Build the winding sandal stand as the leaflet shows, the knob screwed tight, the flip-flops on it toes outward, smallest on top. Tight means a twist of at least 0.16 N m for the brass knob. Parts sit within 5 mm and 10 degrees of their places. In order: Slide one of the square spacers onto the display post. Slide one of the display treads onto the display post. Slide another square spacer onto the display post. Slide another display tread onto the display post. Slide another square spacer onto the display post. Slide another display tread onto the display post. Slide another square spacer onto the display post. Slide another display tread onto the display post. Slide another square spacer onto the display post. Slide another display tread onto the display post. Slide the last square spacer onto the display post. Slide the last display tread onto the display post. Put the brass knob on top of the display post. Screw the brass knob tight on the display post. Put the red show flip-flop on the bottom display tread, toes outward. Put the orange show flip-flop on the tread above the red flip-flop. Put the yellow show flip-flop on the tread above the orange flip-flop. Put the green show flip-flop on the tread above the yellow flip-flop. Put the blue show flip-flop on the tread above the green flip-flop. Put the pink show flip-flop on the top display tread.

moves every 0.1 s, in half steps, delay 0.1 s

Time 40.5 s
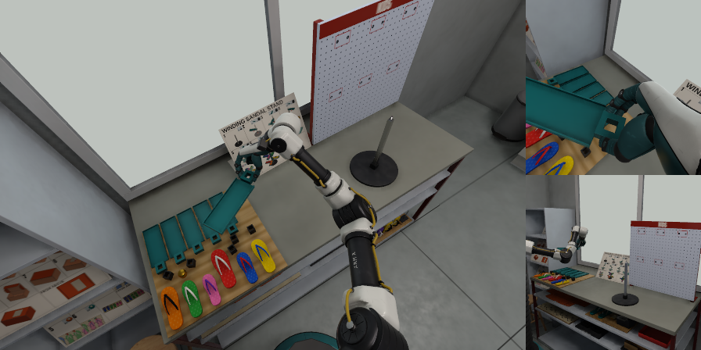C552 R467667381478590462414500551033t515522624i524571625m507571625r490543556l478542550e547669340

B494478489
B493475488
B493471486
B492468484
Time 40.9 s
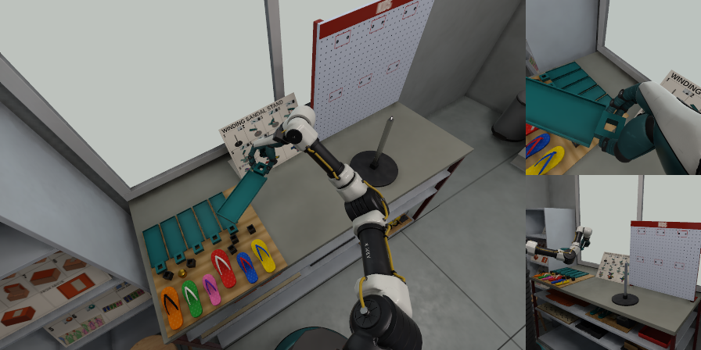C552 R481667390476590463416500554033t515522624i524571625m507571625r490543556l478542550e560669346

B491465483
B490463482
R501494496 B489460481
B489458480
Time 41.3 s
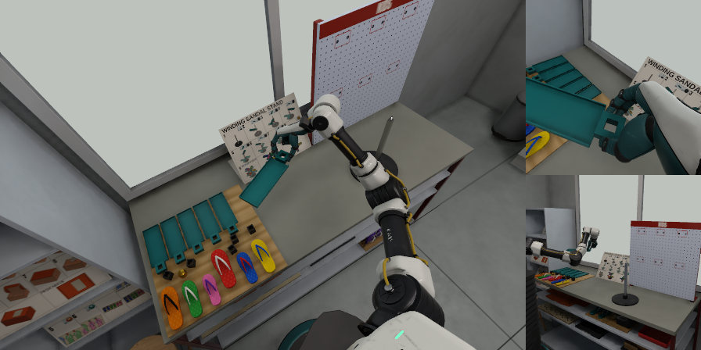C552 R502667403474590464419500558033t515522624i524571625m507571625r490543556l478542550e579669355

B489456479
B488456478
B488456478
B488455478
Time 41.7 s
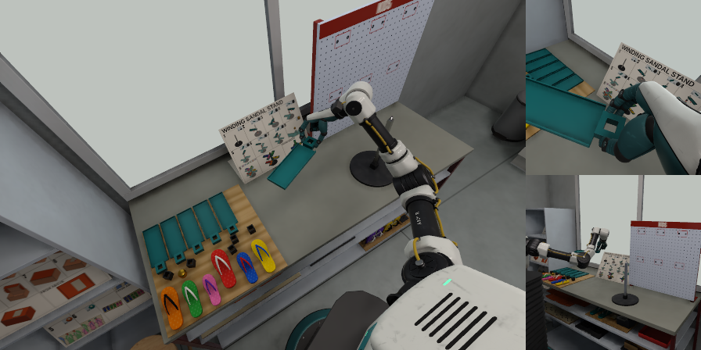C552 R525667415472590466422500563033t515522624i524571625m507571625r490543556l478542550e597669362

B489456478
B489457479
Ri497479493m499482494 B489458479
B489459480
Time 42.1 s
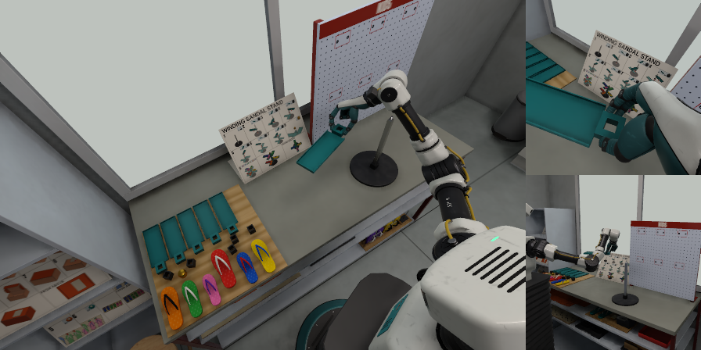C552 R553667428470590468427500568033t515522624i524571625m507571625r490543556l478542550e620669370

B490462482
B490463482
B491467484
B492471486
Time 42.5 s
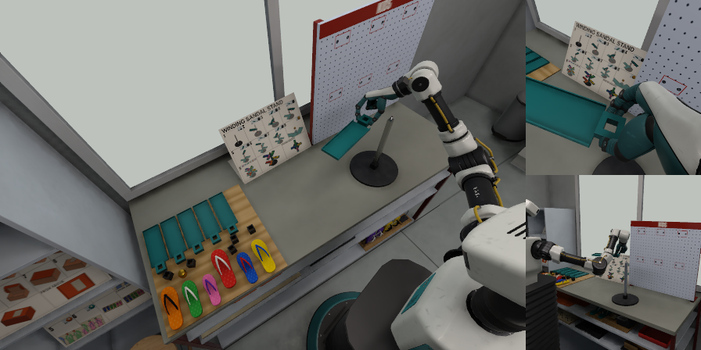C552 R578667437468590470431500572033t515522624i523571625m507571625r490543556l478542550e642669376

B493473487
B495477488
B496481491
B496486493
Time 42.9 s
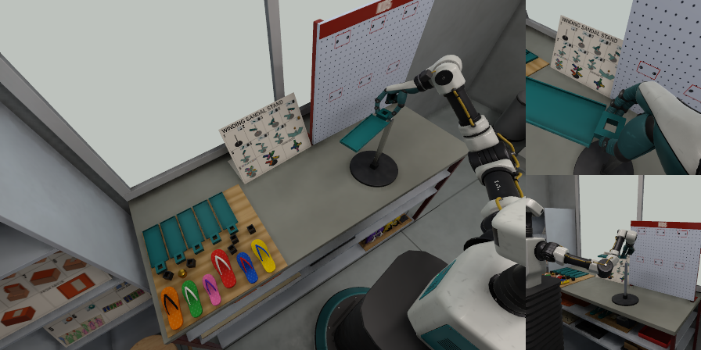C552 R596667443467590471434500575033t515522624i523571625m507571625r490543556l478542550e657669379

B497490495
B499494497
hold
hold
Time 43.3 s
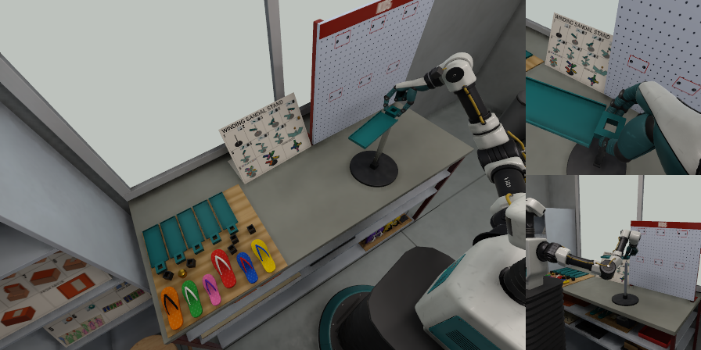C552 R603667445466590471435500576033t515522624i523571625m507571625r490543556l478542550e663669380

hold
hold
hold
R503488495502500498500
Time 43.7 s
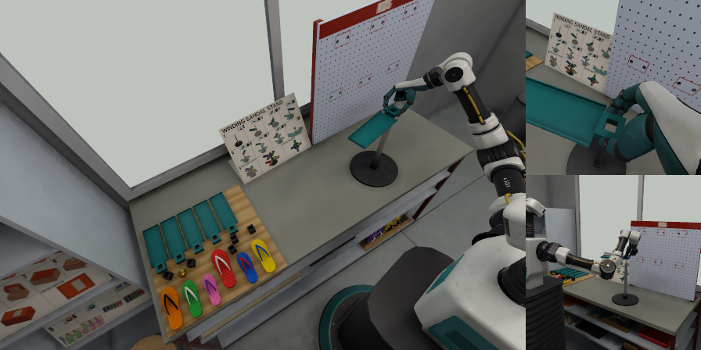C552 R602667445466590471435500576033t515522624i523571625m507571625r490543556l478542550e663669380

R505482493505502497500
R503496493
R501516494
R501516496
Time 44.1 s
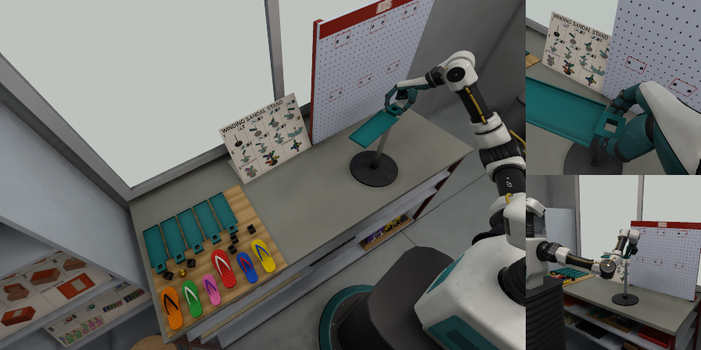C552 R603667444468591474436499577033t515522624i523571625m507571625r490543556l478542550e666668379

hold
R500496498
hold
Rt504540483m499483495
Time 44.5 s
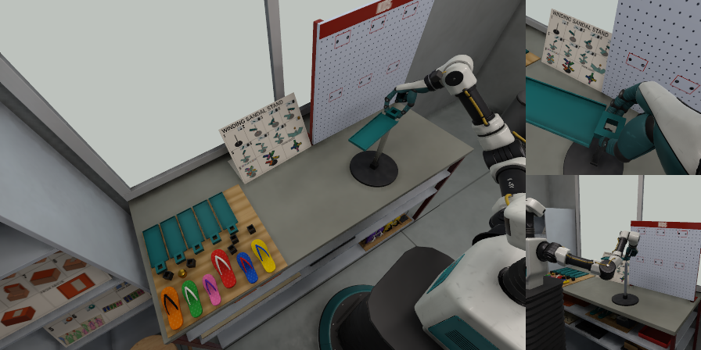C552 R603669444468591474436499577033t515522624i523571625m507571625r490543556l478542550e667668378

R499498496498498500500
R497502497495498503500
R498504498495498503500
R498504498495498503500
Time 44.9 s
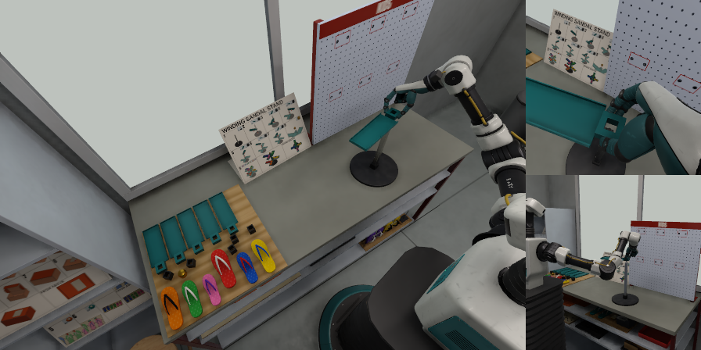C552 R603669444467590471435500576033t515523624i523571625m506572625r490543556l478542550e666669379

R498504498495498503500
R498504498495500503500
R500506498
R501510496
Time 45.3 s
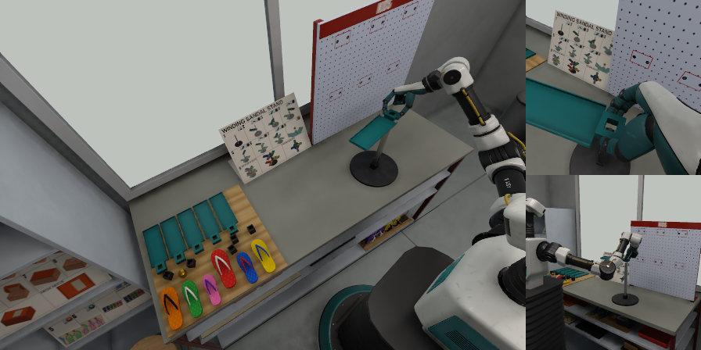C552 R603671445465588468434502575033t515523624i523571625m506572625r490543556l478542550e665669379

R501512496
R499510496
hold
R498500498500498502500
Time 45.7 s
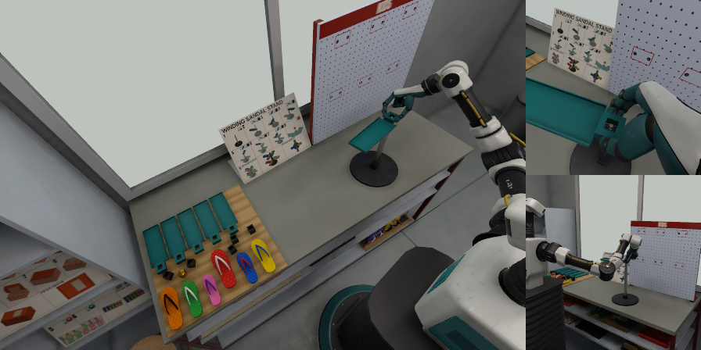C552 R603674444466588468434502575033t515523624i523571625m506571625r490543556l478542550e666670378

hold
hold
R500518498
R500544498
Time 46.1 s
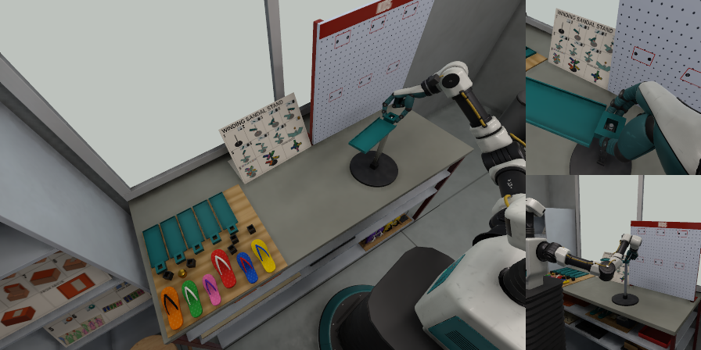C552 R603675444465588468434501575033t515523624i523571625m506571625r490543556l478542550e667670378

R499570496
R497584497
R497594497
R497598495
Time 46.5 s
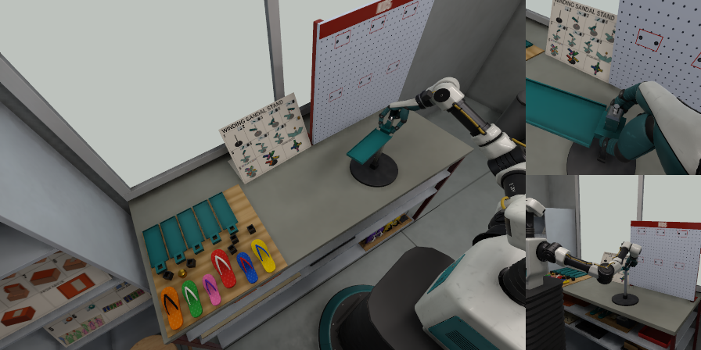C552 R603694444465588468434501575033t515523624i523571625m506571625r490543556l478542550e672673373

R497602495500502502500
R497600495
R499600494
R499598496
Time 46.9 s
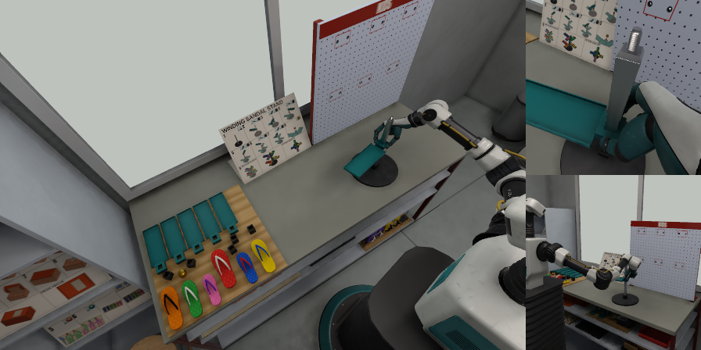C552 R603713444464588468434500575033t514523624i523571625m506571626r490543556l478542550e672679370

R501596496
R501586496
R501568496502500502500t504539484
R499548496
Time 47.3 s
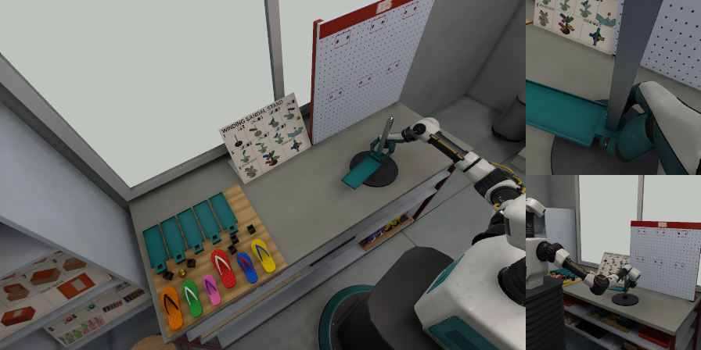C552 R603735444464588469434500575033t514523624i523571625m506572626r490543556l478542550e666691366

R499532496
R499522496
R499510496
hold
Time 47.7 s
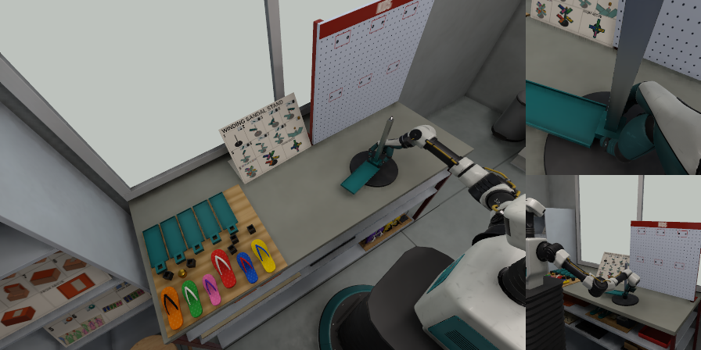C552 R603741444463588469434499576033t514523624i523571625m506572626r490543556l478542550e664694365

hold
R499500496t503530490i499483495m500486496
Rt501511498i500494499m500495499
Rt500499500i500501500m500501500
Rt500497500i499503500m500503500
Rt500495500i499505500m500505500
